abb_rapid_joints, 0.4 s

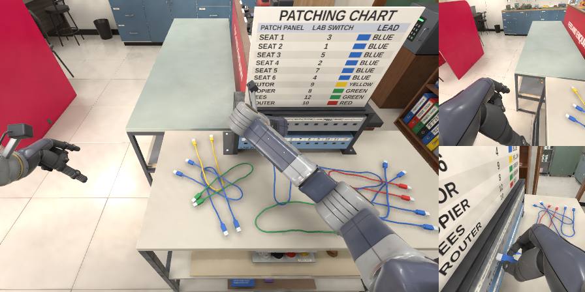R joints 10 56 -56 68 -7 -101 136, 658 -174 996, 61 -1 -79, -2 -100 -1, 2, tips 16 35 125, 16 58 126, 7 45 62, -10 43 56, -22 42 50. L joints 95 53 -68 114 59 -74 46, 456 369 1061, 28 -45 -85, -85 -53 0, 72, tips 15 12 123, 15 -106 124, 6 -44 74, -10 -40 66, -21 -39 60. Torso joints 633. Base. Head 0 47. Camera 113 1 1494, 68 0 -73, 0 -100 0
T_ROB_R: MoveAbsJ [9.6,55.8,-56.4,67.8,-6.7,-101.2,136.0], vmax, fine, tool0;
T_ROB_R: g_MoveTo 1.9;
T_ROB_R: Set_thumb [16.1,34.6,124.7];
T_ROB_R: Set_index [16.0,58.1,126.0];
T_ROB_R: Set_middle [6.6,44.8,62.1];
T_ROB_R: Set_ring [-10.0,42.7,55.7];
T_ROB_R: Set_little [-21.8,41.7,50.5];
T_ROB_L: MoveAbsJ [94.7,52.5,-68.0,114.0,59.5,-73.7,46.0], vmax, fine, tool0;
T_ROB_L: g_MoveTo 71.9;
T_ROB_L: Set_thumb [15.1,12.3,123.0];
T_ROB_L: Set_index [15.4,-105.5,123.8];
T_ROB_L: Set_middle [6.1,-43.6,74.1];
T_ROB_L: Set_ring [-10.1,-40.2,66.5];
T_ROB_L: Set_little [-21.3,-39.2,60.0];
Set_torso [632.9];
Set_base [0.0,0.0,0.0];
Set_head [0.0,47.0];

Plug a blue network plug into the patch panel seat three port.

T_ROB_R: MoveAbsJ [8.2,56.7,-55.8,65.7,-6.6,-101.7,136.8], vmax, fine, tool0;
T_ROB_R: g_MoveTo 0.0;
T_ROB_R: Set_thumb [17.8,49.3,120.3];
T_ROB_R: Set_index [18.3,43.8,120.9];
T_ROB_R: Set_middle [6.6,44.8,61.9];
T_ROB_R: Set_ring [-10.1,42.9,55.5];
T_ROB_R: Set_little [-21.4,41.7,50.4];
T_ROB_L: MoveAbsJ [94.6,52.6,-68.0,113.9,59.5,-73.7,46.0], vmax, fine, tool0;
T_ROB_L: Set_thumb [15.0,12.0,123.1];
T_ROB_L: Set_index [15.4,-105.6,123.9];
T_ROB_L: Set_middle [6.1,-43.6,74.0];
T_ROB_L: Set_ring [-10.2,-40.2,66.7];
T_ROB_L: Set_little [-21.1,-39.2,60.1];
Set_head [-0.2,46.9];
